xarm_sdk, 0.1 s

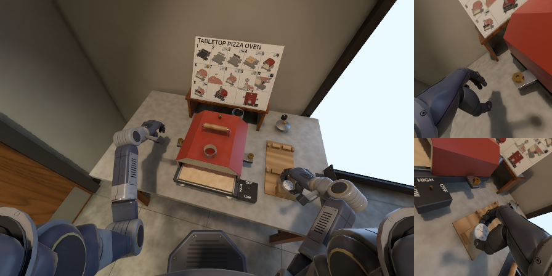R 345 -345 105, 0 0 -100, 96 26 0, 38, tips 15 21 124, 24 73 125, 6 74 125, -10 41 58, -21 40 52. L 578 232 143, 21 -4 -98, -96 17 -21, 39, tips 15 -20 124, 24 -74 125, 6 -74 125, -10 -41 66, -21 -39 59. Base. Head 0 53. Camera 106 0 763, 60 0 -80, 0 -100 0
right.set_servo_cartesian([344.5, -345.0, 105.5, -179.9, 0.2, 105.3])
right.set_gripper_position(336)
right.move_thumb(15.3, 20.7, 124.0)
right.move_index(23.8, 73.2, 125.2)
right.move_middle(6.5, 74.1, 124.7)
right.move_ring(-9.7, 41.2, 57.6)
right.move_little(-21.3, 40.3, 52.5)
left.set_servo_cartesian([577.8, 232.1, 143.3, -168.0, 0.0, -100.0])
left.set_gripper_position(348)
left.move_thumb(15.5, -19.7, 124.2)
left.move_index(23.7, -74.2, 125.4)
left.move_middle(6.4, -74.0, 125.2)
left.move_ring(-9.8, -40.6, 66.3)
left.move_little(-21.0, -38.6, 59.4)
base.move(0.0, 0.0, 0.0)
head.move(0.1, 53.4)

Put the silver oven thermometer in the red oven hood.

right.set_servo_cartesian([351.3, -340.1, 139.0, -179.8, 0.1, 105.4])
right.set_gripper_position(203)
right.move_thumb(18.1, 50.6, 114.8)
right.move_index(21.7, 57.7, 121.8)
right.move_middle(6.2, 58.6, 119.7)
right.move_ring(-9.7, 42.2, 55.6)
right.move_little(-21.1, 40.4, 52.2)
left.set_servo_cartesian([577.8, 232.1, 143.2, -168.1, -0.1, -100.0])
left.set_gripper_position(347)
left.move_thumb(15.9, -20.0, 124.2)
left.move_middle(6.3, -73.4, 125.2)
left.move_ring(-9.8, -40.6, 65.8)
left.move_little(-20.7, -38.5, 59.4)
head.move(0.1, 53.3)
